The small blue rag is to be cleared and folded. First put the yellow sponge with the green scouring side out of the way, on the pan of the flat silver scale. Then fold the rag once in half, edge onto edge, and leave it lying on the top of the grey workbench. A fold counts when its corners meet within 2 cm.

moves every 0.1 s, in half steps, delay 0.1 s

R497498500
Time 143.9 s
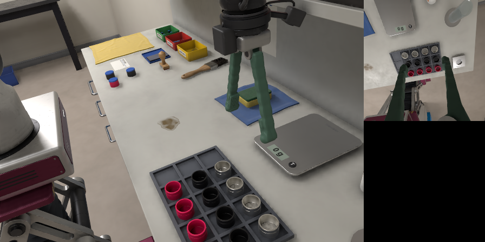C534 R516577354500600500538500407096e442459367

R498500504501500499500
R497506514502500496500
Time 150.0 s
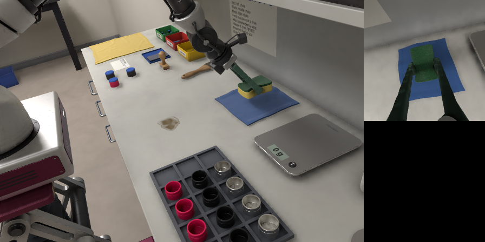C534 R540620462555581522537500407050e456493424

hold
hold
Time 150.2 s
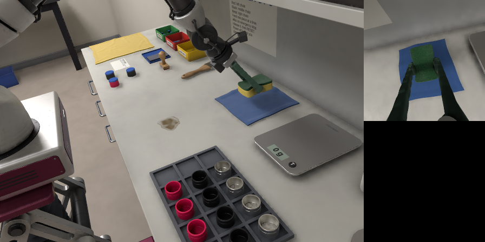C534 R540619462555581522537500407050e456492424

R497498497500502500500
hold
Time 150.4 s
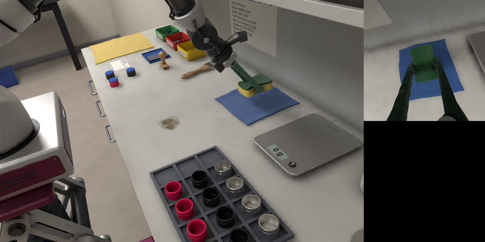C534 R540619462555581522537500407050e456492424

hold
R501498486
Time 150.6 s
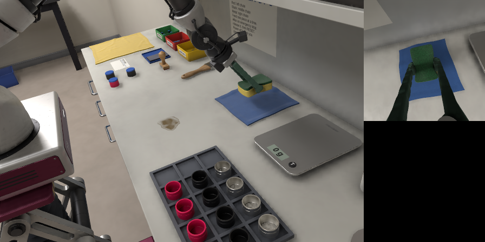C534 R540619462555581521536500407050e455492425

R505496473
R513496452
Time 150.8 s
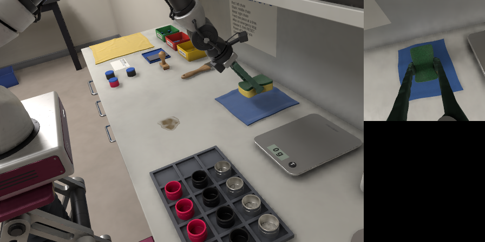C534 R540619461555581521536500407050e456492424

R521496432500498500500
R529496411
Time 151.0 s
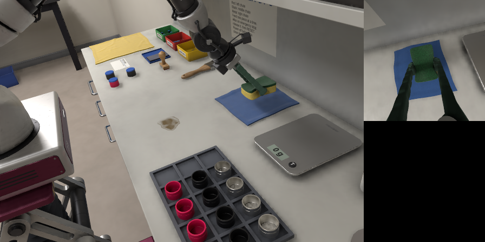C534 R543619453555581521537499407050e460491416

R534496401
R534496398
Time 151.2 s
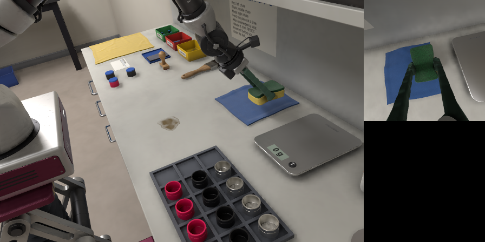C534 R547619445555581521537499407050e462491411

R533494399
R534494395
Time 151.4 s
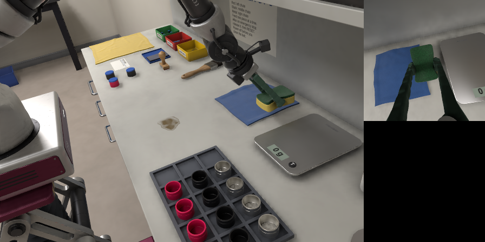C534 R551618434555581521537499407050e466491401

R534494395
R536496397503498500500
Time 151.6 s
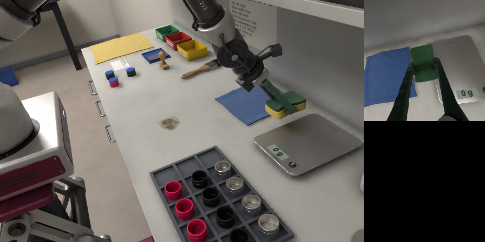C534 R555618423555581521537499407050e468491390

R534502404
R525520420
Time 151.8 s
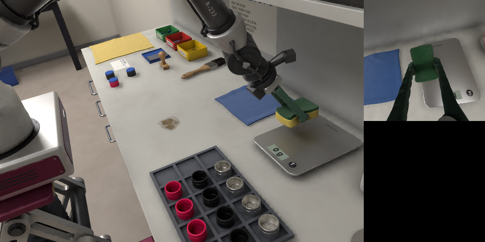C534 R560618409554581522538500407050e471494373

R515536451
R507538475
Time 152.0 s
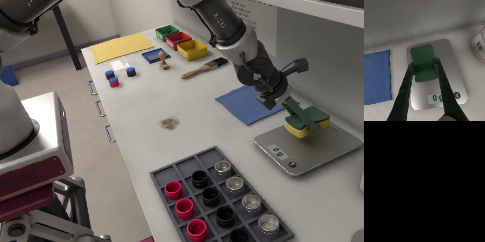C534 R562621404554581522538500407050e472496370

R499528490
R496512498
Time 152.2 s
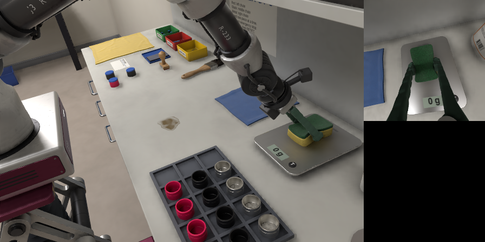C534 R563626402554581523538501407050e474501366

hold
hold
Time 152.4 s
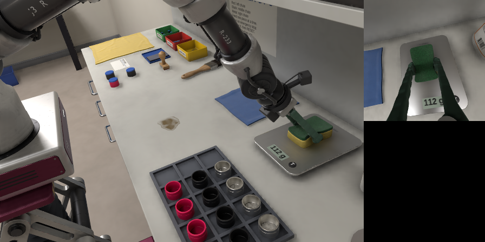C534 R563626402554581523538500407050e474501366

hold
hold
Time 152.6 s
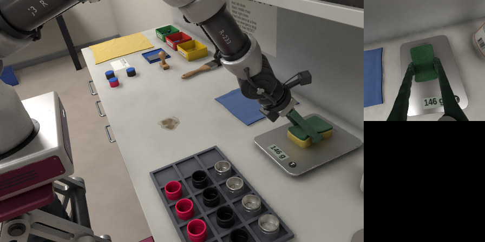C534 R563626402554581523538500407050e474501366

R496498498500500500534
hold
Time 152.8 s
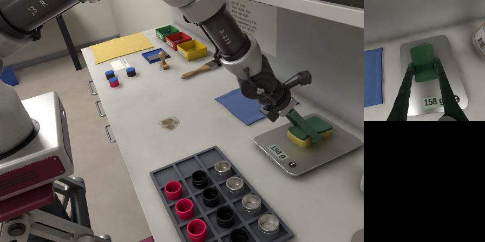C534 R563626402555581522538500407050e474501367

hold
R499498499
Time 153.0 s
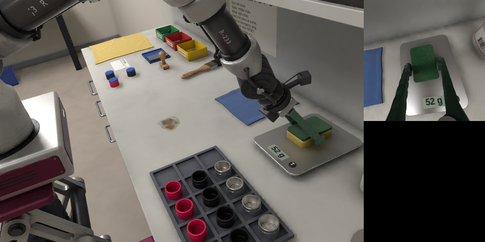C534 R563626402554581522538500407084e474501367

hold
R494490497
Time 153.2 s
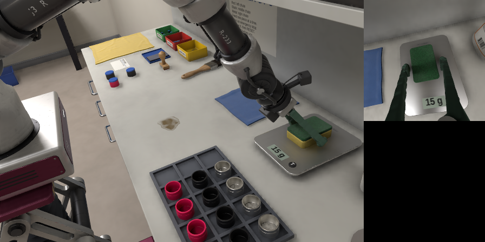C534 R563626402554581522538500407085e474501367

R489478494
R482460492
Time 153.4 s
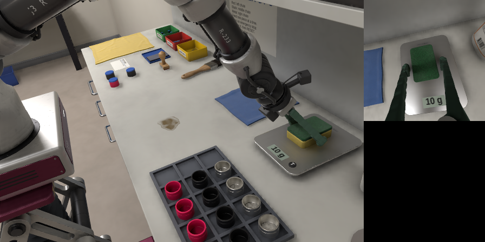C534 R562625402554581522538500407085e474501366

R473448497
R462458524503500503500
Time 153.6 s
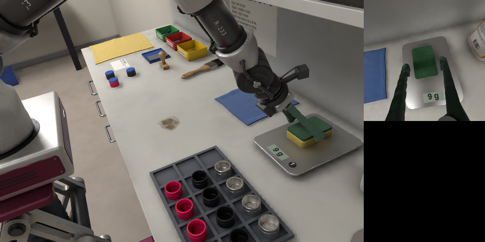C534 R559619401555581522538500407085e471494366

R451478556504498504500
R449498574505498506500
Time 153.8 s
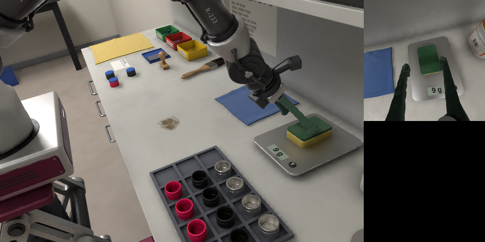C534 R554616407553581524538502408085e469490369

R450510584507498507500
R450514584507498507500
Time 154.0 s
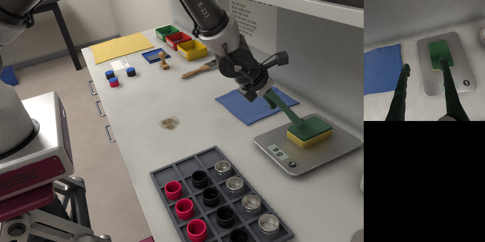C534 R550617414551582526539505408085e469489371

R450514581507498507500
R457510572505498506500
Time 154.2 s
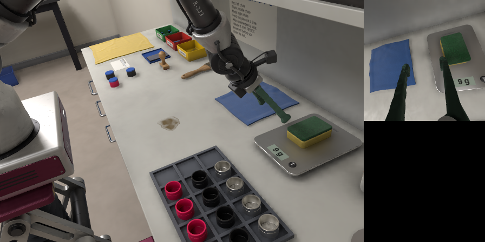C534 R545619424549583528539508408085e469489377

R464510558504498504500
R476506539503498503500
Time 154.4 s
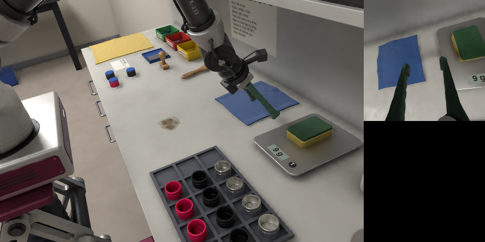C534 R540620433547583530540511409085e468489384

R483502523e513530520
R490500509e514528512
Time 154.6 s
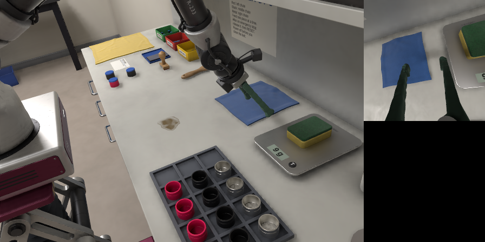C534 R538621436546583531540511409085e468490385

R494500500501500501500e514528515
hold
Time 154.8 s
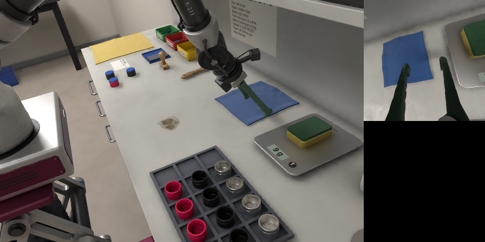C534 R538621436546583531540512409085e468490385

R499498499
R499498499500500500460
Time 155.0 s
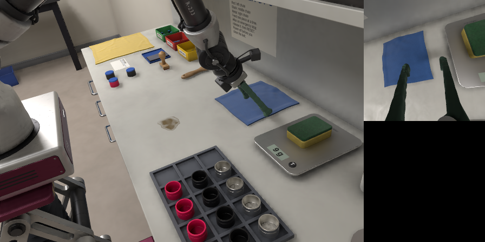C534 R538621436546583531540512409085e469490385

R506504500500500500460
R518512505501500499460
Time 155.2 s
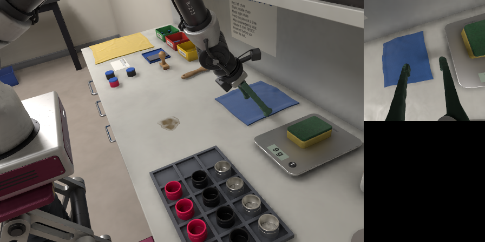C534 R538621436545583531540512409063e469491385

R538524509500500500460
R550532511500502500478
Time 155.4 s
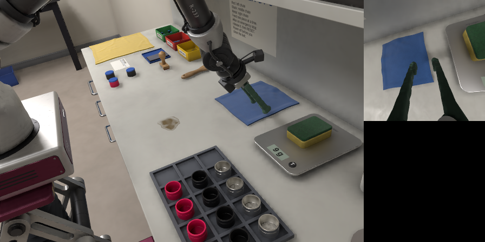C534 R541623437546583531540512409038e470492385

R546536512
R535534511
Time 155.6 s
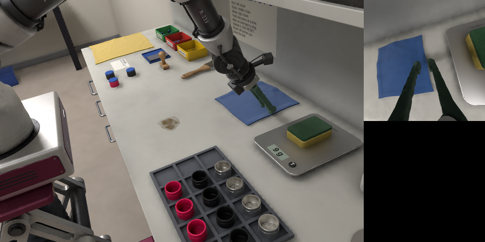C534 R548628439545584531540512409021e473500389

R520524504
R504514499
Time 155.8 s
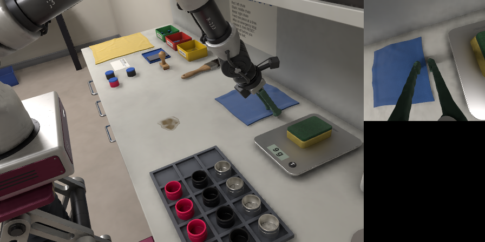C534 R551631440545584531540512409021e474503390

R499510499
R499514499
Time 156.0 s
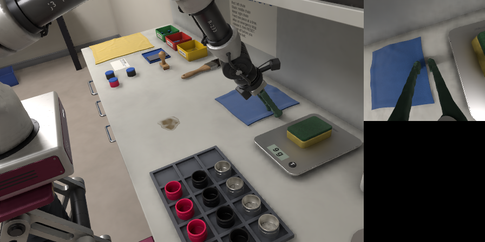C534 R551631440546583531540512409020e474504390

hold
hold
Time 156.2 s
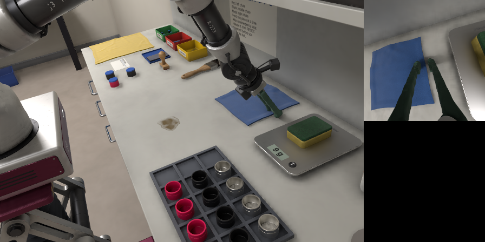C534 R551631440546583531540512409020e474504390

R499510499
R499508499
hold
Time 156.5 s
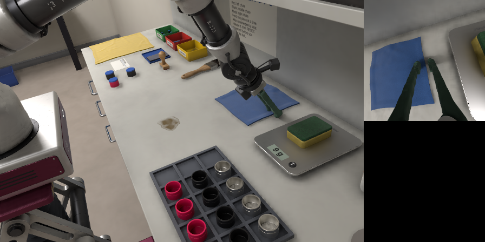C534 R551631440546583531540512409020e474504390

hold
R499508499500500500480
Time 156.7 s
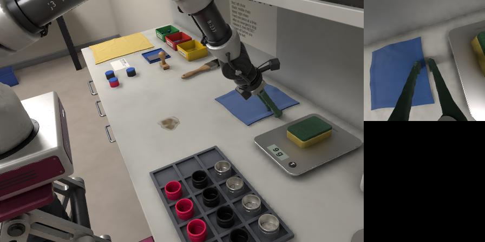C534 R551631440546583531540512409020e474504390

hold
hold
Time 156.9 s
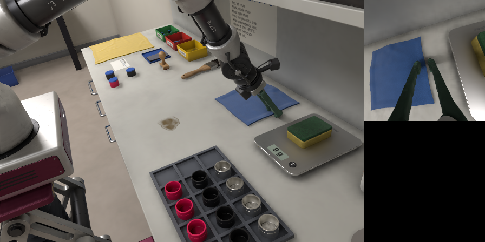C534 R551631440547583530539511409015e474504391

hold
R496506498501500501500
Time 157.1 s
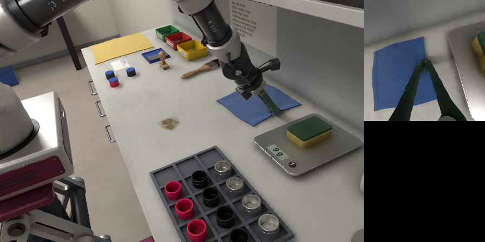C534 R551632440546583531540512409000e474504390

hold
R494504500
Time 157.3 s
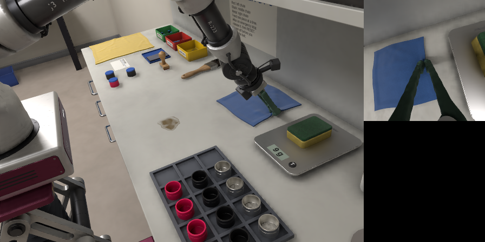C534 R551632440546583531540512409000e474505390

R494498503
R493488507
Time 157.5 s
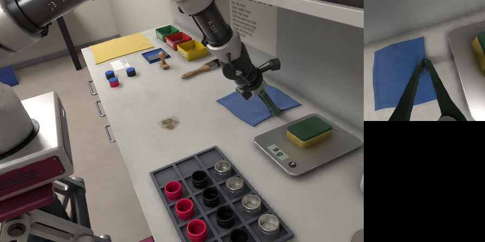C534 R551631440546583531540512409000e474504390

R491474511
R491468511
